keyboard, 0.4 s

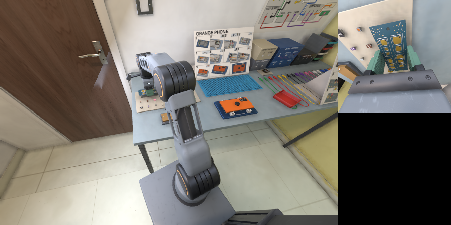R -119 499 585, 0 100 0, -23 0 97, 55. Base. Head -27 51. Camera 545, 0 77 64, 100 0 0

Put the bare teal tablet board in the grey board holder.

> d70 r10 s44 e1 x5
